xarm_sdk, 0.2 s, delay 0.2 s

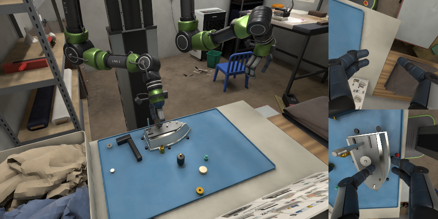R 343 -29 883, 0 0 -100, -100 1 0, 35, tips 0 -27 145, 12 26 147, -12 26 147. L 380 422 1018, 0 0 -100, -20 98 0, 60, tips 0 39 137, 12 -38 138, -12 -38 138. Base. Camera 975 -220 1419, -76 26 -59, 36 93 -4
right.set_servo_cartesian([343.2, -29.1, 883.0, -179.8, 0.1, -90.5])
right.set_gripper_position(238)
right.move_thumb(0.0, -26.6, 145.1)
right.move_index(11.5, 25.7, 146.8)
right.move_middle(-11.5, 25.9, 146.6)
left.set_servo_cartesian([380.5, 421.6, 1018.3, -179.9, 0.0, -168.4])
left.set_gripper_position(403)
left.move_thumb(0.0, 39.1, 136.7)
left.move_index(11.5, -37.9, 138.0)
left.move_middle(-11.5, -37.9, 138.0)
base.move(0.0, 0.0, 0.0)

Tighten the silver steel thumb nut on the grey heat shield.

right.set_servo_cartesian([354.1, -30.7, 883.2, -179.8, 0.1, -90.5])
right.set_gripper_position(241)
right.move_thumb(0.0, -26.5, 145.9)
right.move_index(11.5, 25.8, 146.8)
right.move_middle(-11.5, 26.0, 146.5)
left.set_servo_cartesian([380.3, 421.6, 1018.4, -179.9, -0.1, -168.4])
left.set_gripper_position(402)
left.move_thumb(0.0, 39.2, 136.8)
left.move_index(11.5, -37.3, 137.6)
left.move_middle(-11.5, -37.3, 137.7)
